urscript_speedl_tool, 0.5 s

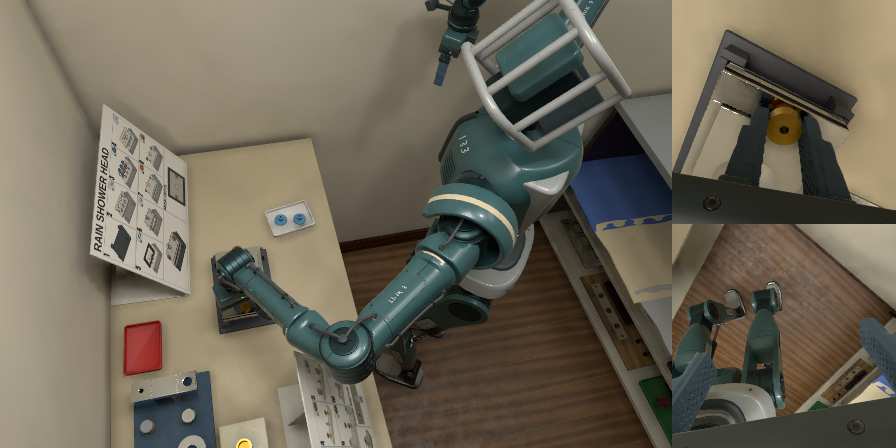R 332 848 987, 0 100 0, 46 0 89, 110. L -146 1113 444, -1 100 0, -89 -1 -46, 24. Base. Camera 1195, 5 85 52, 100 -6 0

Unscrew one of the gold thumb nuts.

speedl(in_tool([0.000, 0.000, 0.000, 0.00, 0.00, 0.00]), a=5) # right
rq_move(0) # right
speedl(in_tool([0.000, 0.000, 0.000, 0.01, -0.01, 1.07]), a=5) # left
rq_move(164) # left
set_base([0.000, 0.000, 0.000])
